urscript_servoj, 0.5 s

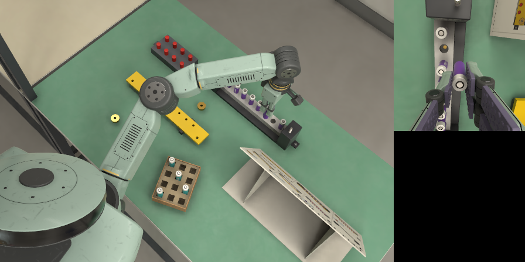R joints -10 109 84 62 75 105 44, 790 -240 147, -2 0 -100, -99 16 2, 16. Torso joints 611. Base. Camera 76 -358 1367, 38 20 -90, 52 -85 3
servoj([-0.1734, 1.8953, 1.4610, 1.0832, 1.3134, 1.8251, 0.7656])
rq_move(221)
set_torso([0.611])
set_base([0.000, 0.000, 0.0000])

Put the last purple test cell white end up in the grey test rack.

servoj([-0.0744, 1.8370, 1.5172, 0.9551, 1.3762, 1.7707, 0.8754])
rq_move(232)
set_base([0.000, 0.000, 0.0002])
